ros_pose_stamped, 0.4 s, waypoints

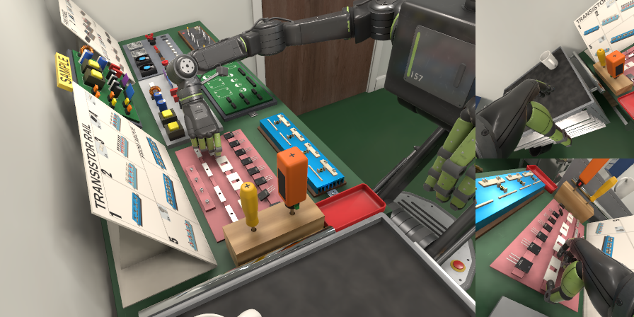R 577 -263 814, 1 -1 -100, 10 100 0, 35, tips 15 12 110, 15 80 111, 6 44 75, -10 40 66, -21 39 60. L 458 288 1124, 0 0 -100, -100 0 0, 96, tips 15 12 123, 21 -106 124, 4 -106 125, -13 -107 122, -28 -104 102. Base. Camera 814 425 1431, -30 -67 -68, -87 49 -10
right_pose: {position: {x: 0.5774, y: -0.2631, z: 0.8136}, orientation: {x: 0.049, y: 0.999, z: -0.003, w: 0.004}}
right_gripper: {position: 0.0348}
right_thumb: {thumb_x: 0.0150, thumb_y: 0.0123, thumb_z: 0.1105}
right_index: {index_x: 0.0153, index_y: 0.0804, index_z: 0.1110}
right_middle: {middle_x: 0.0062, middle_y: 0.0437, middle_z: 0.0746}
right_ring: {ring_x: -0.0096, ring_y: 0.0399, ring_z: 0.0659}
right_little: {little_x: -0.0212, little_y: 0.0392, little_z: 0.0595}
left_pose: {position: {x: 0.4576, y: 0.2881, z: 1.1239}, orientation: {x: 0.707, y: -0.707, z: 0.000, w: 0.001}}
left_gripper: {position: 0.0960}
left_thumb: {thumb_x: 0.0150, thumb_y: 0.0120, thumb_z: 0.1231}
left_index: {index_x: 0.0211, index_y: -0.1056, index_z: 0.1242}
left_middle: {middle_x: 0.0040, middle_y: -0.1062, middle_z: 0.1253}
left_ring: {ring_x: -0.0126, ring_y: -0.1069, ring_z: 0.1215}
left_little: {little_x: -0.0281, little_y: -0.1044, little_z: 0.1022}
base: {forward: 0.0000, left: 0.0000, turn_left: 0.000}

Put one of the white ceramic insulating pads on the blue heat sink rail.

right_pose: {position: {x: 0.5771, y: -0.2632, z: 0.8092}, orientation: {x: 0.044, y: 0.999, z: -0.001, w: 0.000}}
right_gripper: {position: 0.0279}
right_thumb: {thumb_x: 0.0160, thumb_y: 0.0178, thumb_z: 0.1078}
right_index: {index_x: 0.0160, index_y: 0.0760, index_z: 0.1083}
right_middle: {middle_x: 0.0062, middle_y: 0.0437, middle_z: 0.0726}
right_ring: {ring_x: -0.0096, ring_y: 0.0407, ring_z: 0.0658}
right_little: {little_x: -0.0212, little_y: 0.0392, little_z: 0.0585}
left_pose: {position: {x: 0.4580, y: 0.2878, z: 1.1238}, orientation: {x: 0.708, y: -0.707, z: 0.000, w: 0.001}}
base: {forward: -0.0003, left: 0.0008, turn_left: -0.001}
